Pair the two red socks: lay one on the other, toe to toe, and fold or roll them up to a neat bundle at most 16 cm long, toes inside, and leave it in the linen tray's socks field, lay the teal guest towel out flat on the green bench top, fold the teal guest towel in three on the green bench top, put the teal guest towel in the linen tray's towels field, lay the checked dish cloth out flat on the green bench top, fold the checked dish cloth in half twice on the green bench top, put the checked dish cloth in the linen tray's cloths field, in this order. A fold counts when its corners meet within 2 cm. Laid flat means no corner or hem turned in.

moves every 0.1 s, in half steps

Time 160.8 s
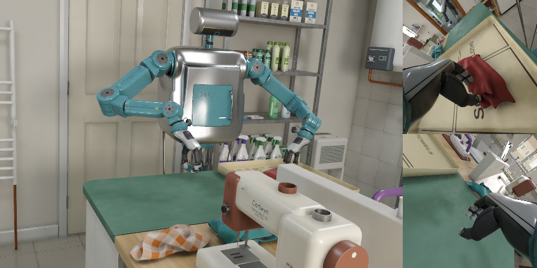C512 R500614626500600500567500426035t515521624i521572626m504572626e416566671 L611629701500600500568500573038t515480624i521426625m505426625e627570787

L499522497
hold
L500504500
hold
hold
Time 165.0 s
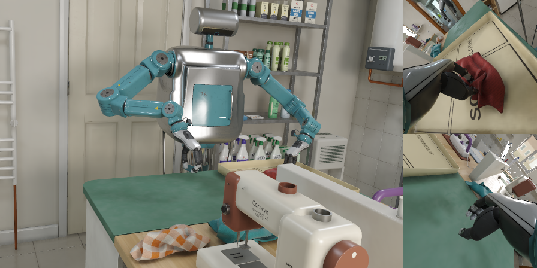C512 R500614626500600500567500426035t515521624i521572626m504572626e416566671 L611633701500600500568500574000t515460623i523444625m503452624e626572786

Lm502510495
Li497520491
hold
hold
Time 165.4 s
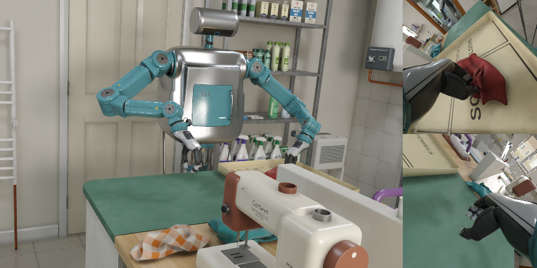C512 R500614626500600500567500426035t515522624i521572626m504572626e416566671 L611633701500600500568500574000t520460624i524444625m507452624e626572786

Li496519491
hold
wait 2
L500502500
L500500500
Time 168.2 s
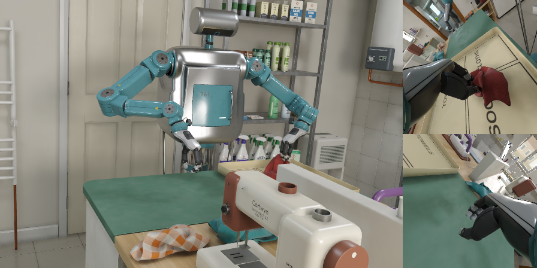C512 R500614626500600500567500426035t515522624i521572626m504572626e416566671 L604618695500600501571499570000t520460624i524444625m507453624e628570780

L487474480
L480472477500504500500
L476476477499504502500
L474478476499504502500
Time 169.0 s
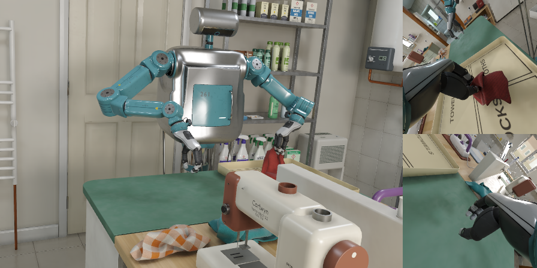C512 R500614626500600500567500426035t515522624i521572626m504572626e416566671 L594608686500600499575500566000t520460624i524444625m507453624e627572769

L469486476500508500500
L469490478500508500500
L468492480500508500500
L479496488
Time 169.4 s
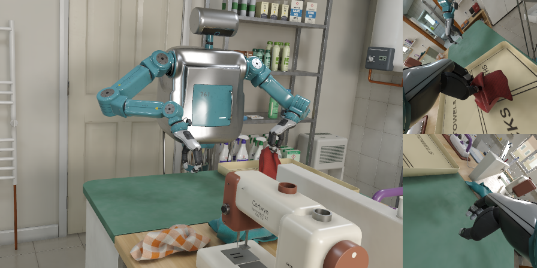C512 R500614626500600500567500426035t515522624i521572626m504572626e416566671 L587606681500600500579500561000t520460624i524444625m507453624e625574761

hold
L500500500
hold
hold
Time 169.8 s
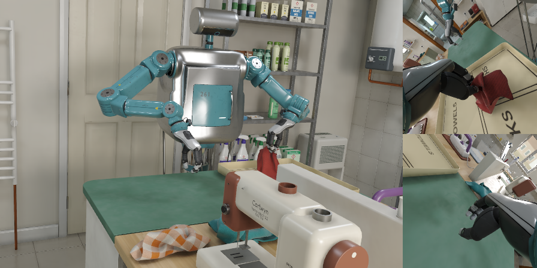C512 R500614626500600500567500426035t515521624i521572626m504572626e416566671 L586606681500600500579500561000t520460624i524444625m507453624e624574760

hold
hold
hold
L507504508500498500500
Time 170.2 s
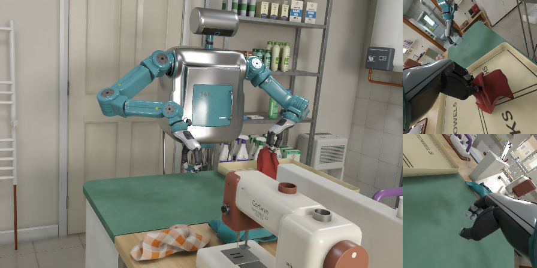C512 R500614626500600500567500426035t515522624i521572626m504572626e416566671 L586606681500600500579500561000t520460624i524444625m507453624e624574760

L516508517500496500500
L522510520500496500500
L522510518500496500500
L522512518500494500500
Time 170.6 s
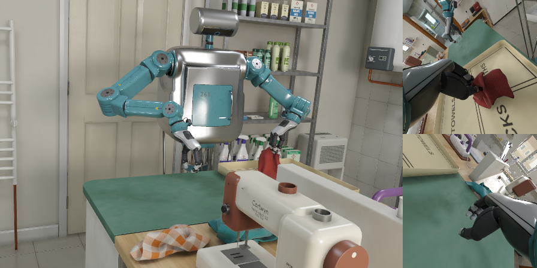C512 R500614626500600500567500426035t515522624i521572626m504572626e416566671 L591608684500600500577500563000t520460624i524444625m507453624e626573765

L524514519500494500500
L524516519500496500500
L522518518500496500500
L522520518500496500500
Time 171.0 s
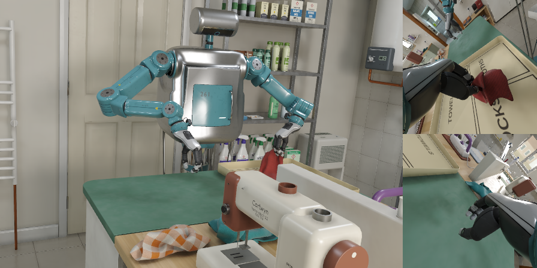C512 R500614626500600500567500426035t515521624i521572626m504572626e416566671 L596611688500600499575500566000t520460624i524444625m507453624e627572771

L524522519500494500500
L523524520
L523524520500496500500
L527524518500494500500
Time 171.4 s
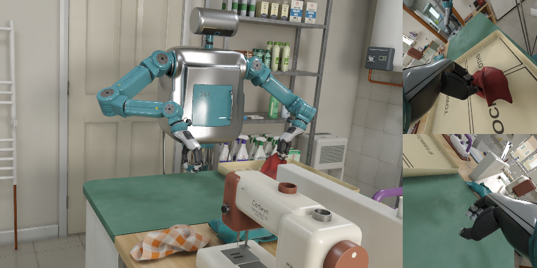C512 R500614626500600500567500426035t515521624i521572626m504572626e416566671 L601616692500600499573500569000t520460624i524444625m507453624e628571777

L527526518
L526528519500496500500
L526528519
L526530519500496500500
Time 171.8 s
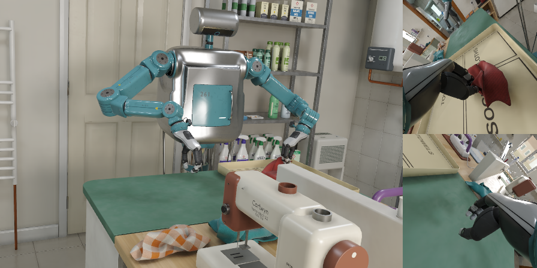C512 R500614626500600500567500426035t515522624i521572626m504572626e416566671 L606621696500600499571501571000t520460624i524444625m507453624e628570782

L522532520
L516532517501496498500
L512530512
L509528509
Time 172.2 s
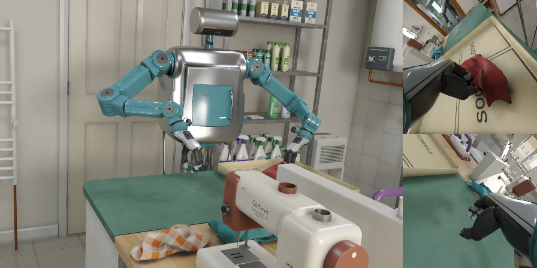C512 R500614626500600500567500426035t515521624i521572626m504572626e416566671 L611629700500600499569500573000t520460624i524444625m507453624e627570785

L505524507
L503516504
hold
hold
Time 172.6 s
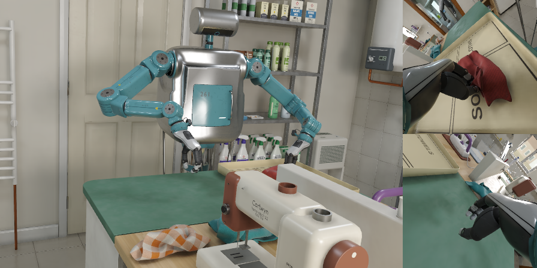C512 R500614626500600500567500426035t515522624i521572626m504572626e416566671 L611632701500600500569500573000t520460624i524444625m507453624e626571786

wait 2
Lt498480491i496511494m498503497
Lt496502499i497496499m498487501
Lt495520501i499483500m498475502
Lt496525502i499482501m498472502
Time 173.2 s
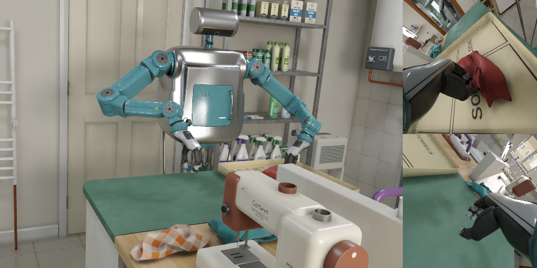C512 R500614626500600500567500426035t515521624i521572626m504572626e416566671 L611632701501600500569500573006t517462623i521439624m505443625e626571786

Lt497523501i500484501m499479500
Lt499510500i499493500m499492499
Lt500502500i500498500m500499500
hold
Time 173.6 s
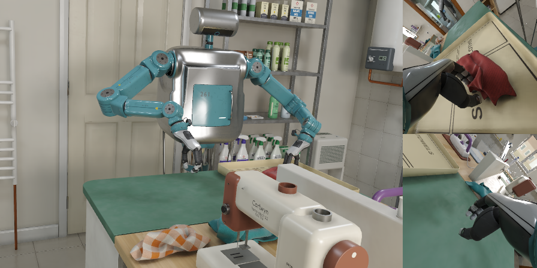C512 R500614626500600500567500426035t515522624i521572626m504572626e416566671 L611632701501600500569500573044t515483625i521424625m504424625e626571786

Li500501500
Lt500499500
hold
L500502500
hold
L500504500
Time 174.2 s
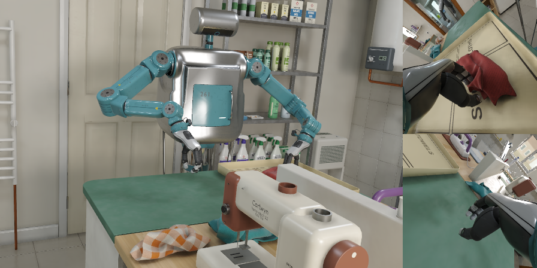C512 R500614626500600500567500426035t515521624i521572626m504572626e416566671 L611632701500600500569500573042t515482625i521425625m504425625e626571786

hold
hold
L500502500
Li500499500
L500502500
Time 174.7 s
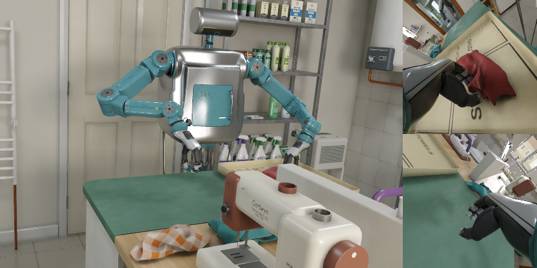C512 R500614626500600500567500426035t515522624i521572626m504572626e416566671 L611633701500600500569500573042t515482625i521425625m504425625e626572786

hold
hold
L499482502
L501464503i500500501
L502458501
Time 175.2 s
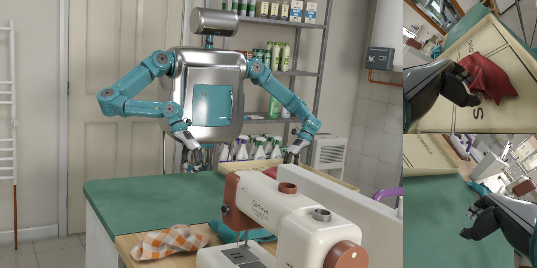C512 R500614626500600500567500426035t515522624i521572626m504572626e416566671 L611629701501600500569500573042t515482625i521424625m504425625e627570786

L501462503
L497468505
L495474511501500503500i500500499
L491480518
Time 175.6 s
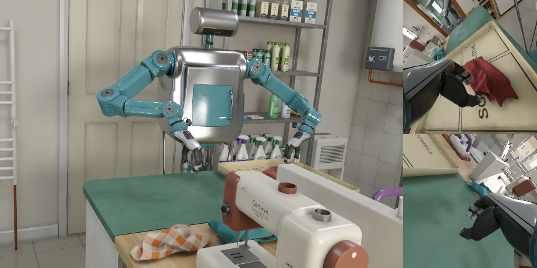C512 R500614626500600500567500426035t515521624i521572626m504572626e416566671 L611623702501600500569500573042t515482625i521425626m504425625e629566788

L489484522
L491490513
hold
L500500500
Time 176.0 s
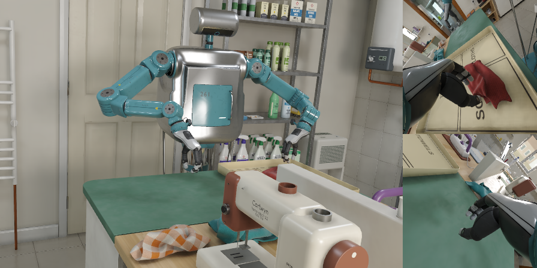C512 R500614626500600500567500426035t515521624i521572626m504572626e416566671 L609620705500600500569500573042t515482625i521425625m504425625e630563791

hold
Lt500497500i500502500m500503500
L506502501492500507500t500494500i500504500m500505500
L514504503484500514500m500505500
L520506505480500519500t500495500i500504500m500505500
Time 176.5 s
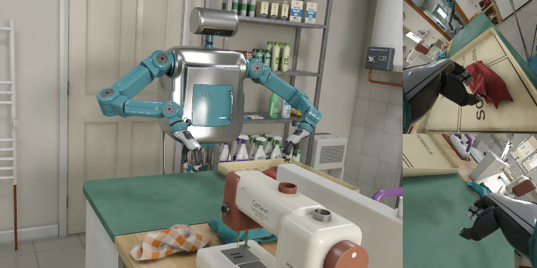C512 R500615626500600500567500426035t515522624i521572626m504572626e416566671 L610620705494600494568508572034t515478625i521428625m504429625e630563793

L520506505480500519500t500495500i500504500m500505500
L519506503480500519500i500504500
L521506503480500519500i500504500
L521506503480498519500t500495499m500502500
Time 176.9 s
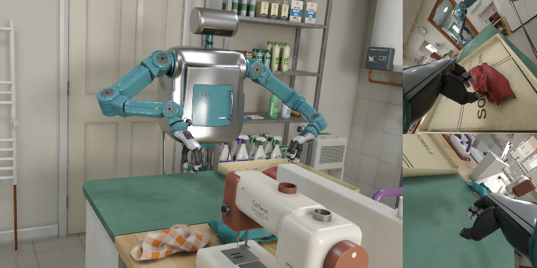C512 R500615626500600500567500426035t515521624i521572626m504572626e416566671 L614621705480596479566529570025t515473625i521432625m504434625e627566797

L520506501480498519500t500499500m501500500
L518508500480500517500m500499500
L517508502481500515500t500502500m500499500
L511504501488500510500
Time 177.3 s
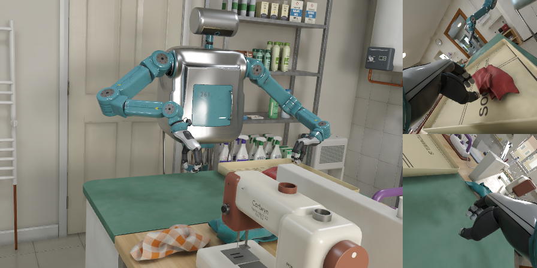C512 R500615626500600500567500426035t515521624i521572626m504572626e416566671 L618622705467588465560548564023t515472625i521434625m504433625e622573796

hold
hold
L496508500t500503500i500497500m500497500
L492518503t500508500i500492500m500492500
